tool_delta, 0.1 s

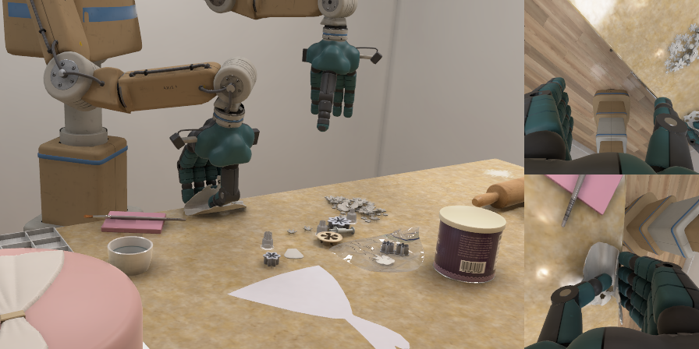R -80 432 1216, -15 96 23, -52 -27 81, 10, tips 0 -13 174, 43 23 183, 14 23 183, -14 23 183, -43 23 183. L 179 301 1503, 0 100 0, -21 0 -98, 156, tips 0 97 180, 43 -93 183, 14 -93 183, -14 -93 183, -43 -93 183. Camera 456, 2 30 95, 100 -6 0

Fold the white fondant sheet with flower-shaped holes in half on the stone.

R500491507487499501505t500493505i500497500m500497500r500497500l500497500 L500500500500500500500
